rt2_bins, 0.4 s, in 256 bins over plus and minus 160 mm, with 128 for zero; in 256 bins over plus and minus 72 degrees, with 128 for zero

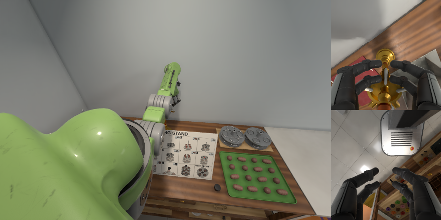R 192 -176 808, 0 0 -100, 0 100 0, 29, tips 18 -23 147, 18 23 146, -18 23 146, -18 -23 147. L 577 586 1068, 0 0 -100, 16 -99 0, 15, tips 18 16 130, 18 -15 131, -18 -16 130, -18 16 130. Base. Head 50 42. Camera 86 66 1652, 48 57 -67, 77 -64 0

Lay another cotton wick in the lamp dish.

0 128 128 128 128 128 128 196 128 128 128 128 128 128 128 128 128 128 128 128 128 128 143 128 128 128 223 128 128 128 128 128 128 128 129 128 128 128 128 128 128 128 128 128
